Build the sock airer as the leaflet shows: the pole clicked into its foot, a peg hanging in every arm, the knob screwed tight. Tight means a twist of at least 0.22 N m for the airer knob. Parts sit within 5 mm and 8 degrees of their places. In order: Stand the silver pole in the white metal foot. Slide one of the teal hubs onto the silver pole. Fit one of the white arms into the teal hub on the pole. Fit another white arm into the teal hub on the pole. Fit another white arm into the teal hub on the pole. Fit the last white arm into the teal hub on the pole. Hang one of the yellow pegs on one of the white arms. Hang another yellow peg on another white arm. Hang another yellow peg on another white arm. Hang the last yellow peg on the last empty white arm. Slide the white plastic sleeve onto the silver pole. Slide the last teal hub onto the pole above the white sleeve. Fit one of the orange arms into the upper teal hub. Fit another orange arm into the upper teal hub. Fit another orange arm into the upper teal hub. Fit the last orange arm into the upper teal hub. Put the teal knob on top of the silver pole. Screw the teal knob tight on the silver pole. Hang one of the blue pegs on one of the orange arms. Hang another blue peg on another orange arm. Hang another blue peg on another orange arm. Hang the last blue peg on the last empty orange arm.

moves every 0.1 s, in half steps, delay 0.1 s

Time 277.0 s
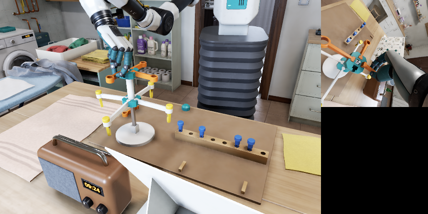C529 R463565429484597482585504447003t514537625i524555625m506555625r490543556l478542551e494541507

R499500504t501512496i499496499
R504498501t501511496m499494497
Rm499493497
R504498501m499494497
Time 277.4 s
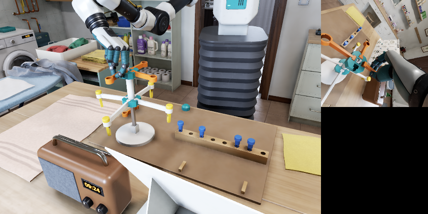C529 R462566429490597479585497447003t514537624i524555625m506555625r490543556l478542551e493541508

Rt501511497
hold
R501498502
R504502501t501513496m500493497
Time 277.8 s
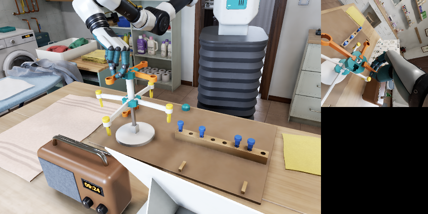C529 R462566429490597479585497447003t514537625i524555625m506555625r490543556l478542551e493541508

R504506501t501514495i499495498m500492496
R504508501t501513496m500493497
R503506503t501511497i499496499m499494497
R503504503
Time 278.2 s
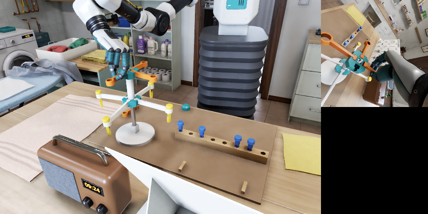C529 R462568429490597479585497447003t514537625i524555625m507555625r490543556l478542551e493542508

hold
R504498501t501511496
hold
hold
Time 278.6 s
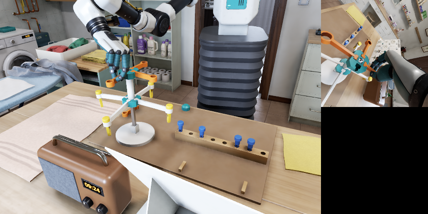C529 R462569429490597479585497447003t514537625i523555625m506555625r490543556l478542551e493542508

Rt500506498i500498499m500497498
R502496501t500500501i500501500m500500501
R502494501t500498500i500503500m500502500
Rt500496500i500504500m500504500
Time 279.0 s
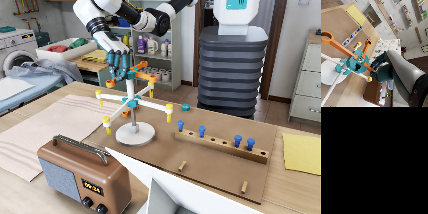C529 R462569429490597479585497447006t514535625i524556625m506557626r490543556l478542551e493542508

R503496503t500492499i500509500m500509499r500499502l500499501
Rt501493499m500508500r501497503l501497503
Rt501496500m500505500r500499505l500499504
Rr500499503l501499503
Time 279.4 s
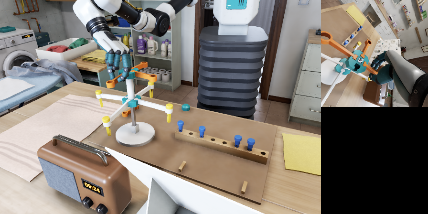C529 R462568429490597479585497447022t515528624i524565625m506565625r490541559l478540553e493542508

Rr500501505l501500506
Rt500501500r500499505
Rr500499505
Rr500500502l500500501
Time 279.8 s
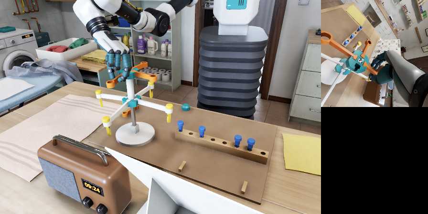C529 R462569429490597479585497447022t515528625i524565625m506565625r490540565l479539559e493542508

Rr500500501
R503492503
R503476503
R503458505
R497448511
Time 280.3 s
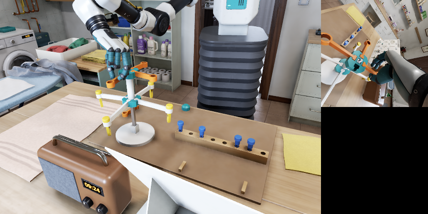C529 R462565429490597479585497447021t515529625i524565625m506565625r490540566l479539559e492541508

R487452521502500501500
R466474542504502501500
R447500563506504500500
R438530588510504501500
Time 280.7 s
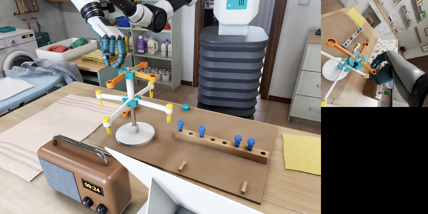C529 R455560437489598481584499446021t515529625i524565625m506565625r490540566l479539559e488539511

R445546598512504502500
R467564603514504502500
R488578601514506502500
R508584597516506503500
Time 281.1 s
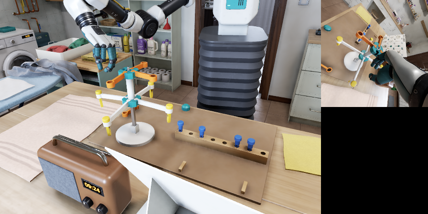C529 R447573457488599491582505444021t515529625i524565625m506565625r490540566l479539559e479550529

R518586593516506503500
R533590585516504503500
R544594574515506500500
R555598567515506500500
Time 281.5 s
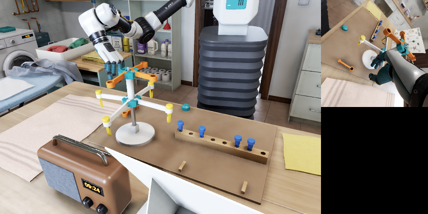C529 R453592475485599502580513441021t515529625i524565625m506565625r490540566l479539559e476560552

R555598561512504502500
R549594544510502501500
R539588529508504500500
R525568514506502500500
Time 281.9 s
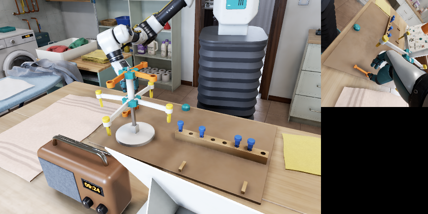C529 R462612485485598510578518440021t515529625i524565625m506565625r490540566l479539559e481567564

R513544506
R504520501502500501500
R502506501
hold
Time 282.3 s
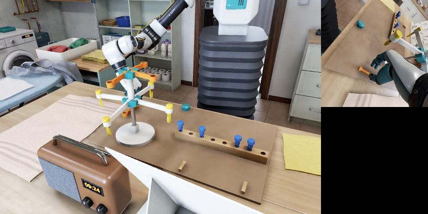C529 R464619486485598512578519440021t515529625i524565625m506565625r490540566l479539559e484571563

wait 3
R502496499
hold
hold
R502498499
hold
hold
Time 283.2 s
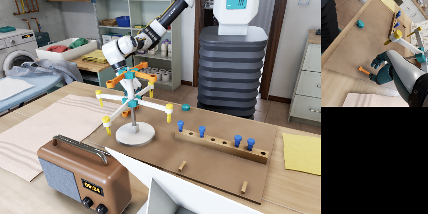C529 R464619485485598512578519440021t515529625i524565625m506565625r490540566l479539559e484571563

R502496501
R499506502
R493522504
R491536503
R491540501
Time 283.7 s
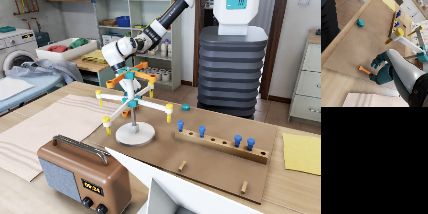C529 R463622486485598512578519440021t515529625i524565625m506565625r490540566l479539559e485572562

R494538500
R498530499
R500516500
R502504501498500501500
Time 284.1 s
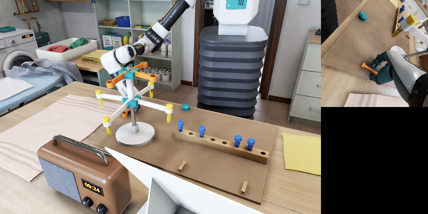C529 R461630486485598512578519440021t515529625i524565625m506565625r490540566l479539559e487574560

hold
hold
Rt500506500i500495500m500496500
hold
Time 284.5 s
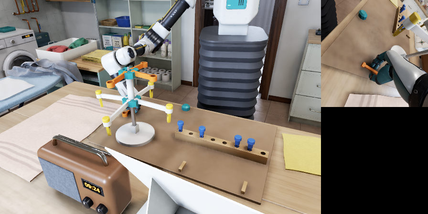C529 R461630486485598511578519440021t515529625i524565625m506565625r490540566l479539559e487574561

Ri500495500m500496500
Rt500505500i500495500m500496500
Rt500505500i500495500m500496500
Rt500505500i500495500m500496500
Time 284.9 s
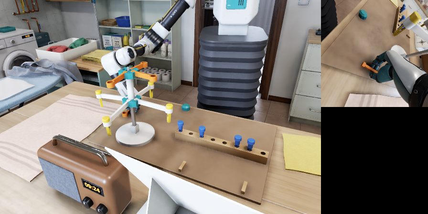C529 R461630486485598511578519440008t515536625i524558626m506560625r490540566l479539559e487574561

Rt500500499i500499500m500496501
Rt501505498i500498499m500499499
Rt501511496i499495498m500497498r500500498l500500499
Rt502517494i498493497m500495496r500500497l501500497
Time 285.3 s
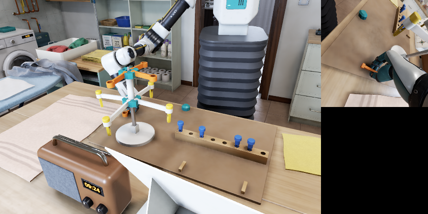C529 R461630486485598511578519440005t515536624i524556626m506557625r490540566l479539559e487574561

Rt502517494i498492497
Rm499494497r500500497
Rt502515495r500500497l500500498
Rl500500498
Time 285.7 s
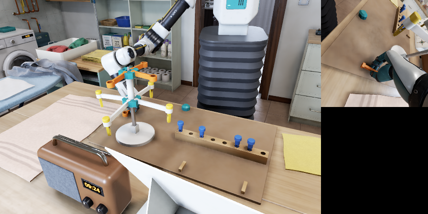C529 R461630486485598511578519440003t515539624i524556625m506557624r490540562l479539556e487574561

Rr500500497l500500498
Rl500501498
R502486501r500501497l500501498
R502468501
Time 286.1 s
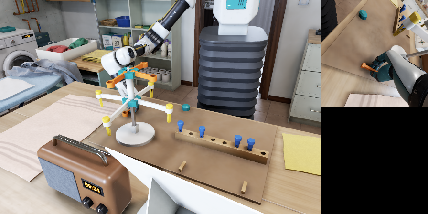C529 R461630486485598511578519440003t515539624i524556625m506557625r490540559l479540554e487574561

R502446499499504502500l500501498
R501432498498510501500r500501499
R500414492493524502500
R495394482487538502500
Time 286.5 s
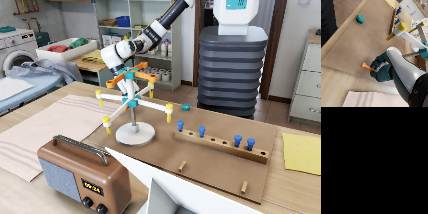C529 R461619485484598511575519436003t515539624i524556625m506557625r490541557l478541552e481568566

R496380472482552505500r499501499
R498374466479562506500
R502374461477568506500
R499378456475568505500
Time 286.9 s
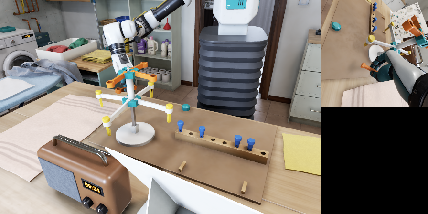C529 R460595479483598504544512411003t515539624i524556625m506557625r490542556l478541551e471553575

R498382451475570505500
R497380449475570505500
R498384445477568506500
R497396443479560506500
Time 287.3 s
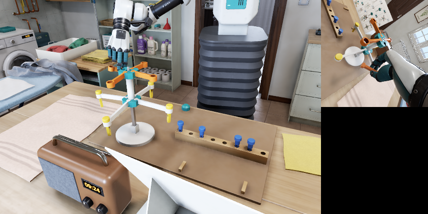C529 R458571470480598496497495400003t515539624i524556625m506557625r490542556l478541551e475560564

R499410441484552505500
R500426437486546504500
R504442432489538503500
R507482444493528502500
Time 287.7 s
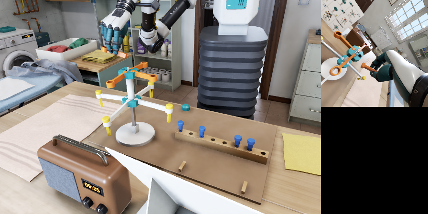C529 R457553457475597492462483409003t515539624i524556625m506557625r490542556l478541551e494569531

R505522464497520503500
R502544486
R502542499499504502500t501514495i498491497r500501499
R504524501
